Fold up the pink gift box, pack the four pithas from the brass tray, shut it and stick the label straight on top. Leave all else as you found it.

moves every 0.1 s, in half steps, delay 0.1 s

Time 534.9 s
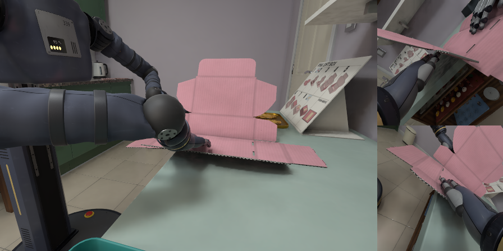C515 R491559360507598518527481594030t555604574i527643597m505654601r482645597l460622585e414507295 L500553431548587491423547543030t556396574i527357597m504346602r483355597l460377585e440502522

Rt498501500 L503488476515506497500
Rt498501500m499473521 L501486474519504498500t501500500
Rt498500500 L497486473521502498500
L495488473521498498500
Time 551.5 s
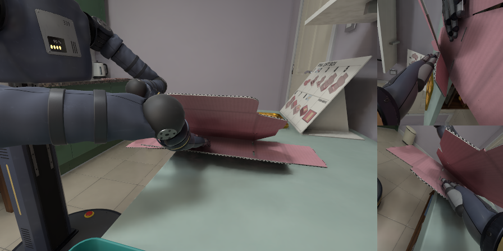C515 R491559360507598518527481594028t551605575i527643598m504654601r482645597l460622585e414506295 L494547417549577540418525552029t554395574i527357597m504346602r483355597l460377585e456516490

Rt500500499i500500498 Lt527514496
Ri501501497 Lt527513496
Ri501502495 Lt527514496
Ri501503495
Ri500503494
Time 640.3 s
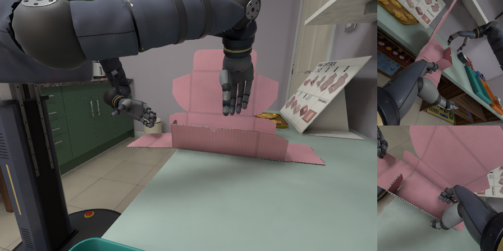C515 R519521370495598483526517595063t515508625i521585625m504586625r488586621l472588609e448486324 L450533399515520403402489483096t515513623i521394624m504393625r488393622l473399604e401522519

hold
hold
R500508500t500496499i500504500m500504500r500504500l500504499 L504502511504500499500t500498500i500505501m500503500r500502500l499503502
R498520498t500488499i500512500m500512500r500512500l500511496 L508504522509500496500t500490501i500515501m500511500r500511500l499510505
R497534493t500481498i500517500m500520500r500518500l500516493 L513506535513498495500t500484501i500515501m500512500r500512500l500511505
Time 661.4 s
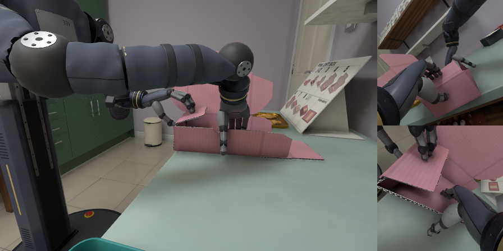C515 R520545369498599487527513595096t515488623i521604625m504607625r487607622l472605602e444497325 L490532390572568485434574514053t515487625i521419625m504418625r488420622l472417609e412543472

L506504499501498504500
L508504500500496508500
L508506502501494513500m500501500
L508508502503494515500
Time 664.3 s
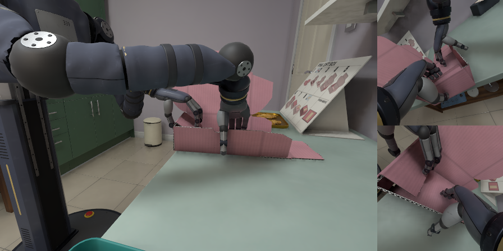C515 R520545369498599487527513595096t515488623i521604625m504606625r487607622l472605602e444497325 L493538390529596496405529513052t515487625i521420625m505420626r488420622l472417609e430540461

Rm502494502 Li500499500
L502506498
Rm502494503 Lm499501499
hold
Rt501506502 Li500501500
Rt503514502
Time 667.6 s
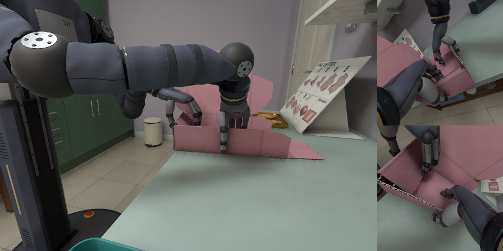C515 R520545369498599487527513595066t519525624i521604625m505606625r487607622l472605602e444497325 L493539390526596496405527514045t515489625i521429627m504430628r485435620l471417610e431539460

Li500506499m500505497r503507501
Li500513498m500512498r503513495
Li500515496
Lt499495500i501515496m500509499
Lt500492500i501515495m501506499r501508497
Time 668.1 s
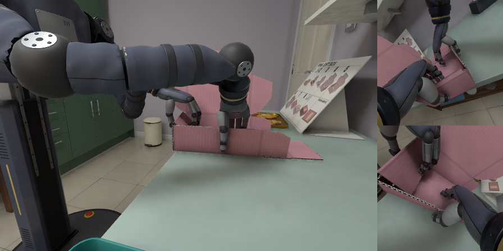C515 R520545369498599487527513595065t519525624i521604625m506606625r487607622l472605602e444497325 L494538390527596496405527513041t516492625i522437626m503435628r487439618l472417609e431539460

Li500515495m501504499r501506499
hold
Li498514495m500503499
Lt500490500m500504499
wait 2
R495518493t496477500i500493501m498486500r500489501l500492504 L498508500
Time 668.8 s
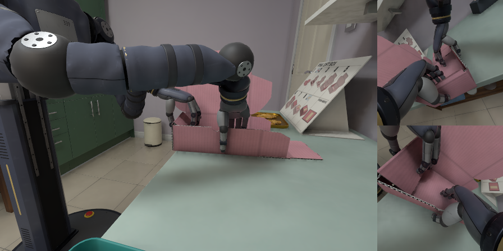C515 R519545369498599487527513596065t519525624i521604625m506606625r487607622l472605602e444497325 L494538390527596496405527513040t516492625i525439625m504436628r487441619l472417609e431539460

R495512493t496468500i500496501m498492500r500494500l500496502 L500506502
R498506491t497467499i500504499m498497501r500502500l500501499 L502504502500498500500
R499498494m498502501 L504504503
R501490496i500510497m499502501l500503499 Lm500504499
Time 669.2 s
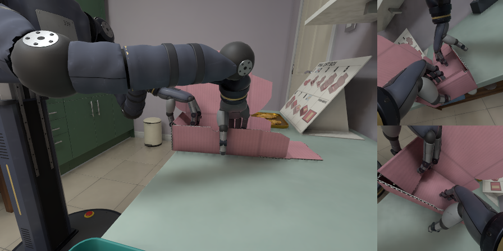C515 R519545369496599485526515595095t515492624i521600626m504603625r487604622l472602603e444497325 L494538390527596496404527512040t516494625i525441625m504437628r488442618l472417609e431539460

R504480499500502502500i500504499m499501501l501500501 Lm500505499r501506498
R508466502502502500500m500502500l500500501 L502504502t500487500m500506498r501506498e510494512
R508458502504504499500m501502500l500501500 L504504501500502500500i498510496m500507498r501507498
R509454504505504497500 L508504500500504500500i498510496m500507498e519492516
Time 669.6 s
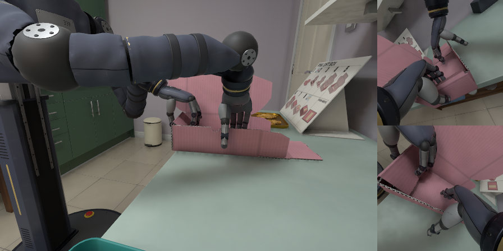C515 R520539368496599486527515595096t515488623i521605625m503605626r487606622l472603603e445495325 L494538390526596496404527512040t516496625i525443624m504440627r488444618l472417609e432539460

R509454504504504499500 L510504500500504500500t500485500r501506498e523490517
R513460507506506499500 L515504499500504498500
R513468509506508499500 L515504497
R514478509507512497500 L513504497500504500500e513494509
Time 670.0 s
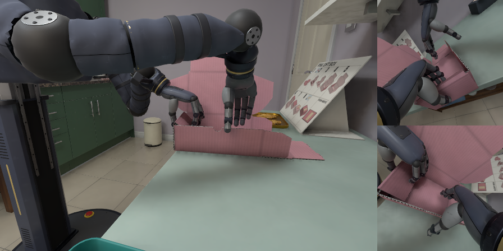C515 R522530370497599490531510594096t515488623i521604625m504606626r487606622l472603603e446491324 L496538390526596496405527515039t517498625i525445623m504442627r489447617l472417609e436537463

R516484511507516495500 L513504497e520490514
R518488514507518497500 L515504497498504498500e521488517
R518488514507516497500 L513504497498504498500
R518488514507514497500 L513504497500504500500e512492511
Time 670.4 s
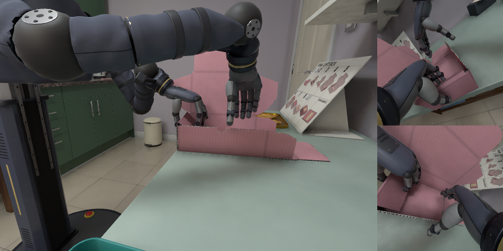C515 R526526373498600495543505590096t515488623i521604625m504606626r487606622l472603603e447490324 L499538389526596495405527518039t517498625i525445623m504443627r489448617l472417609e440535465

R514490511507514497500 L511504496500504500500
R513494507505510497500 L511504498
R507496504502506498500 L506504499500502498500i498509496m500505498r500504498
R504498503 Li498510495m500507497r501505498
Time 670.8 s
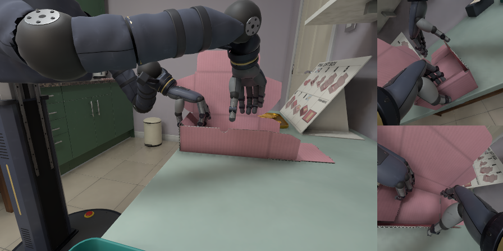C515 R529524375500600500550501587096t515488623i521604625m504606626r487606622l472603603e447490325 L501538389526596494406526520038t517497625i525446623m504443627r489449617l472417609e442533466

R502500502 Li497510495m501508497r501506498
Li497510495r501506498
L502506500t499483500r500506498
L502506500t499482500i497510495
Ri500502499
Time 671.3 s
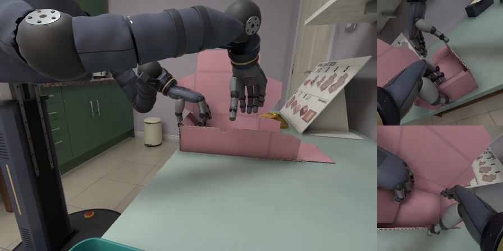C515 R529524375500600500551500586096t515488623i521604625m504606626r487606622l472603603e447490325 L501538389526596494406527520036t517499625i526448622m505447626r490452617l472417609e442533466

Rt500495498i500508497m500503498r500502499
Rt499487494i500515492m500511494r500508496l499504497
Rt498481489i500522486m500515490r500513492l499508494
Rt500481486i500519485m500520485r500515489l498517486
Rt500488489r500516488l498519483
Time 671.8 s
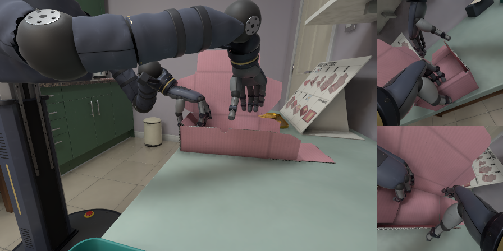C515 R529524375500600500551500586096t515476618i521618619m504616620r487614618l472605602e447490325 L501538389526596494406527520036t517499625i526449622m505447626r490452617l472417609e442533466

hold
Rt500498497m500503497r500507494
Ri500501499r500503497l499504495
hold
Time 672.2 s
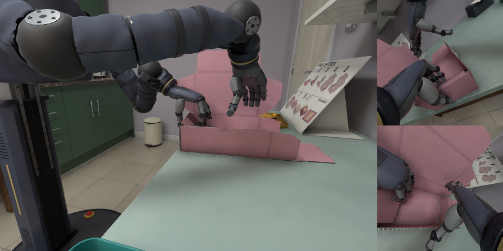C515 R529524375500600500551500586096t515464607i521629607m504630609r487629606l470623586e447490325 L501538389526596494406527520036t517499625i526449622m505447626r490452617l472417609e442533466

L498506502 B501500500
L494506501 B503500500
L489506502 B505500500
L487506503 B506500500
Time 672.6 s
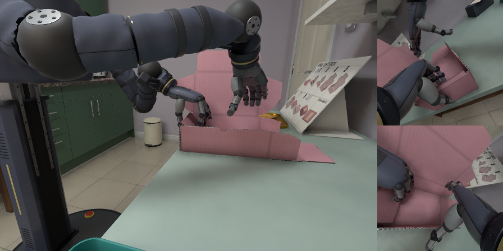C515 R529524375500600500551500586096t515464606i521630607m504630608r487631605l469625583e448490325 L501538389526596494406527520036t517499625i526449622m505447626r490452617l472417609e442533466

L485506505 B508500500
L481506504 B509500500
L478506506 B510500500
L474506507 B512500500
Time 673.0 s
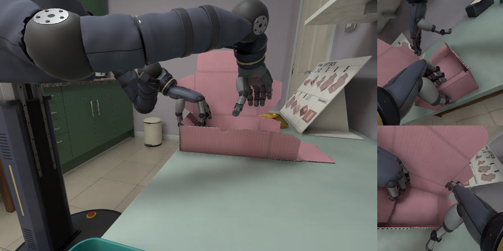C515 R533524374500600500551500586096t515464606i521630607m504630608r487631605l469625583e451490325 L501538389526596494406527520036t517499625i526449622m505447626r490452617l472417609e444534466

L472506507 B513500500
L472506507 B514500499
L470506506 B515500499
L468506508 B516500500
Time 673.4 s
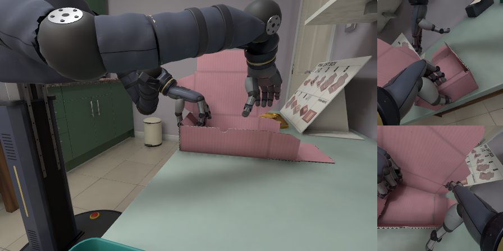C515 R538524373500600500551500586096t515464606i521630607m504630608r487631605l469625583e456490323 L501538389526596494406527520036t517499625i526449621m505447626r490452617l472417609e446536466

L468506508e487506514 B516500500
L468506508 B516500500
L466506507 B516500500
L466506507 B516500500
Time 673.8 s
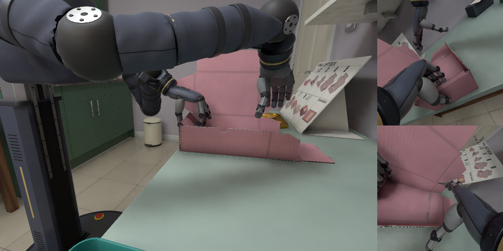C515 R545524371500600500551500586096t515464606i521630607m504630608r487631605l469625583e463490322 L501538389526596494406527520036t517499625i526449621m505447626r490452617l472417609e450537466

L466506507 B516500500
L466506507 B516500500
L468506508 B515500500
L470506506 B514500500
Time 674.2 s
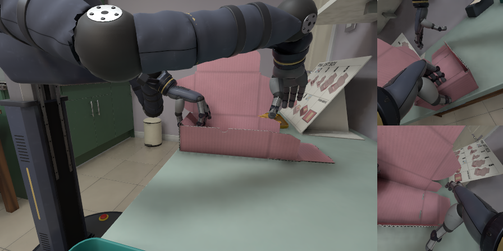C515 R552524370500600500551500586096t515464606i521630607m504630608r487631605l469625583e470490320 L501538389526596494406527520036t517499625i526449621m505447626r490452617l472417609e454538466

L470506506 B514500500
L472506507 B513500500
L476506505e492502511 B511500500
L479506504 B510500500
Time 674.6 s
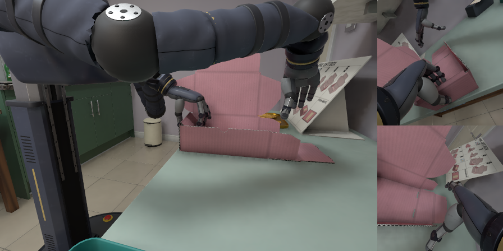C515 R558524368500600500551500586096t515464606i521630607m504630608r487631605l469625583e476490319 L501538389526596494406527520036t517498625i526449621m505447626r490452617l472417609e456540466

L481506504 B509500500
L485506503 B507500500
L487506501 B505500500
L489506502 B504500500
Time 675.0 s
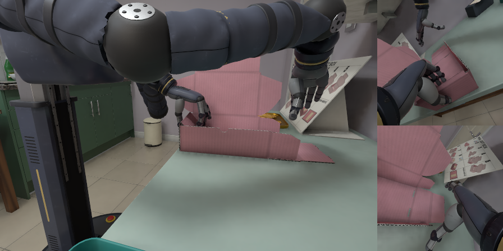C515 R561524367500600500551500586096t515464606i521630607m504630608r487631605l469625583e480490318 L501538389526596494406527520035t517499625i526449621m505448626r490452617l472417609e459540466

hold
hold
hold
R501502506 L500500500
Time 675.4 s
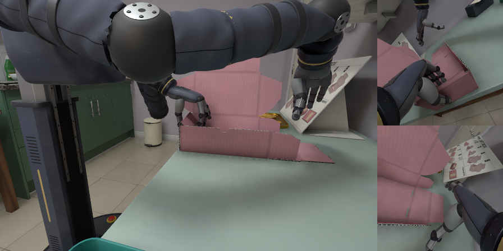C515 R562524367500600500551500586096t515464606i521630607m504630608r487631605l469625583e481490318 L501538389526596494406527520035t517498625i526449621m505448626r490452617l472417609e459540465

R504508511498498502500
R507512518495494503500
R509514524493494503500
R511516525493494503500
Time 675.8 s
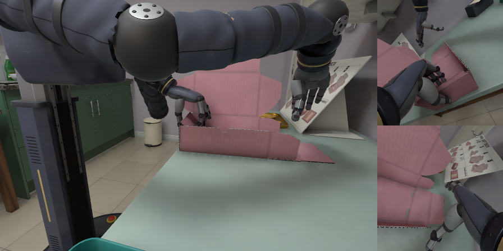C515 R563526369499600498549502587096t515464606i521630607m504630608r487631605l469625583e482489321 L501538389526596495406527521035t517499625i526449621m505448626r490452617l472417609e459540465

R512516523493494503500
R510516522494494501500
R508518522494494501500
R507518524495494503500
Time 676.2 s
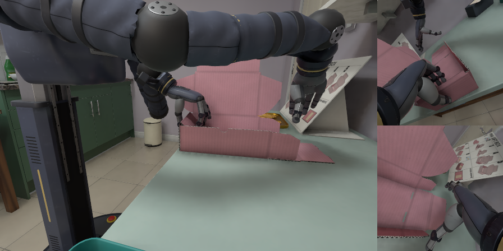C515 R565529374497600493545508589096t515464606i521630607m504630608r487631605l469625583e485486329 L501538389526596494406527520035t517499625i526449621m505448626r490452617l472417609e459540465

R507516526493494503500e512474541
R505518526493494503500
R505518524493494503500
R501518523493494503500e505478544
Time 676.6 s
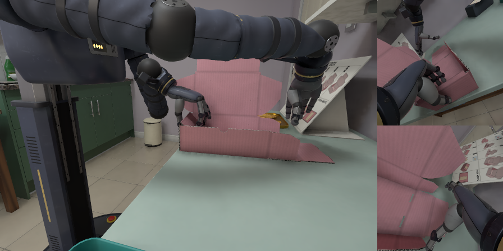C515 R567533379495599488541513591096t515464606i521630607m504630608r487631605l469625583e488482338 L501538389526596494406527520035t517499625i526449621m505448626r490452617l472417609e459540466

R496512520496494501500
R487510512498496500500
R478508508500496500500e496512460
R476506499500494500500 Lm500505498r500505498
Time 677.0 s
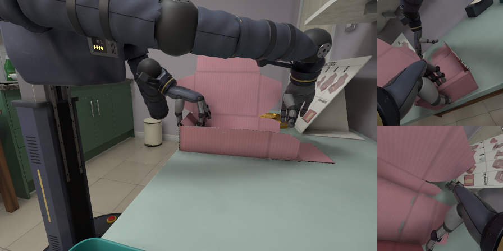C515 R566536384494599485536516592096t515464606i521630607m504630608r487631605l469625583e488480343 L501538389526596494406527521035t517499625i526449621m505448626r490453616l472417609e459541465

R479506494500494500500 Li496509495m500506497r500506497
R485504485500494500500e497500467 Li495510494m500507497r500507497
R489500475500492500500 Li495510494m500508496r500507496
R492498472502492500500 Lr500508496
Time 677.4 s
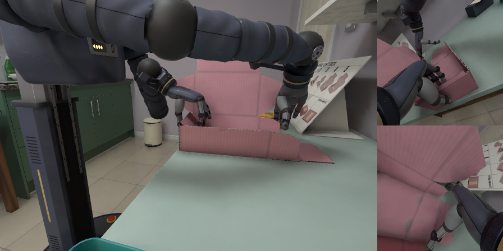C515 R561537382495599484532517593096t515464606i521630607m504630608r487631605l469625583e487481334 L501538389526596494406527521034t517499625i525450621m504449625r490453617l472417609e459540465

R492500472502492502500 Lm501506497
R490500471500490500500
R487502473502490500500
R487504475502492500500
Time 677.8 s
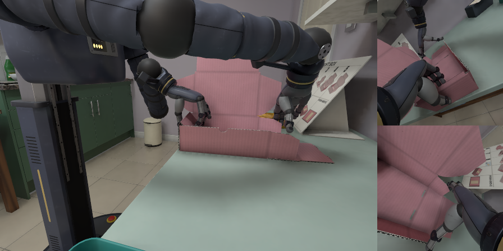C515 R559537376496599484526516595096t515464606i520631606m504630608r487631605l469625583e486482328 L501538389526596494406527521033t516500624i523453619m505451625r489455616l472417609e459540466

R488506479502492498500i502498502e494502470
R489508485506494499500i503497502
R492506488509498498500i503497503
R495506493511498498500i503496503
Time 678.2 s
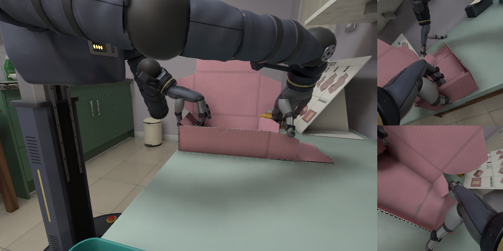C515 R557538372498599488522512597096t515464606i520631606m504630608r487631605l469625583e484483322 L501538389526596494406527521033t516500624i523453619m505451624r489455616l472417609e459540465

R497506495508498500500
R499506496506500499500
R501504496504500499500
R500502498i500498501
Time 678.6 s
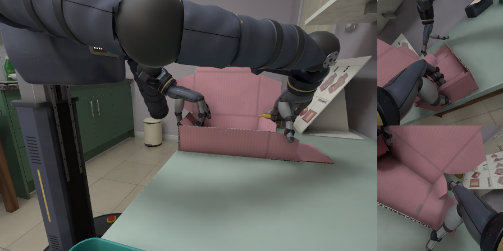C515 R556539371499600495521505598096t515464606i522629607m504630608r487631605l469625583e483485319 L501538389526596494406527521033t516500624i523453619m505451624r489455616l472417609e459540465

Ri500499501
hold
Ri500500501
R500500502t500503504i500496504m500496504r500496504l501496505
R499498504t500511509i499488510m500488510r500488510l502489511
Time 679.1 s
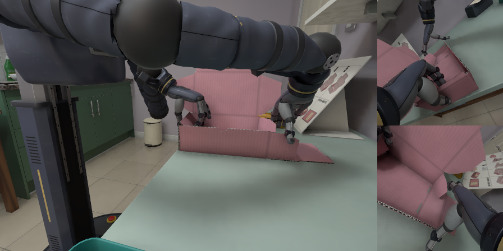C515 R556539371499600496521504598096t515464606i522629608m504630608r487631605l469625583e483486319 L501538389526596494406527521033t516500624i523453619m505451624r489455616l472417609e459540465

R499498506t500512509i500487510r500488510l502489511
R498498508502500498500t500509507i500486510m500488509r500487509l501490509
R496498511t501497498i501485509m500488508r500487508l501491508
R495498513502500500500t501492493i500486507m500488507r500487506l501490508
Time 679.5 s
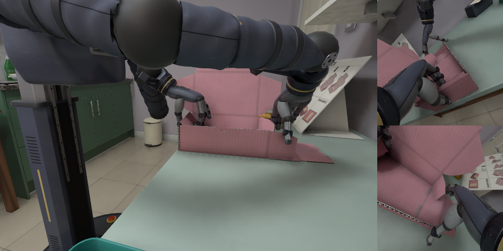C515 R556538372500600497522503598096t514474615i520616619m504616619r487616616l471612596e483486319 L501538389526596494406527521033t516500624i523453619m505451624r489455616l472417609e459540465

R495498513502500500500i500486505m500488504r500488504l501490507
R497496514i500494502m500490502r500496502l500495503
R497496514502500498500i501499501m500497501r500495501l500496502
R497496516504498499500t500502502i501495502m500498501r500493500l500496502
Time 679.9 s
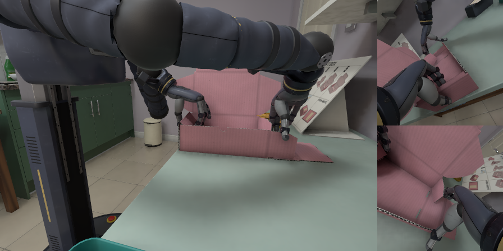C515 R555538375500600498522502598096t515465607i520603625m504602625r487604622l472602604e482486319 L501538389526596495406527521033t517500624i523453619m505451624r489456616l472417609e459540465

R498496512t500504503i501492501r500497500l500499501
R498498510502500500500t501505503i500492501m500498500
R499498506t501505503m500498500r500502500
Rt501505504i500498501m500498500
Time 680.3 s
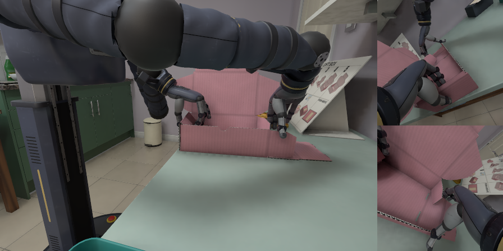C515 R555537378500600500521500598096t514467609i520595626m504601626r487600622l472600605e483486319 L501538389526596495406527521033t517500624i523453619m505452624r489456616l472417609e459540465

Rt501502502i501500500m500499500r500495500l500496502
hold
hold
Lt497505500i502490503m501492501r499487506
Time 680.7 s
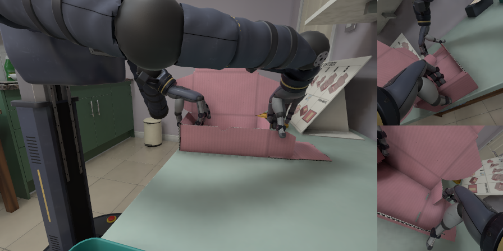C515 R555536378500600499521501598096t514469610i521594626m504600626r487596622l472596606e483486319 L501538389526596495406527521033t517500624i523453619m505452624r489456616l472417609e459540465

Lt496507499i501492501m501492500r500486506
Lt496508499i500493500r501486506
Lt498504499i501492500m501492499r500488503
Lt500498500i503489502m501492500r498489502
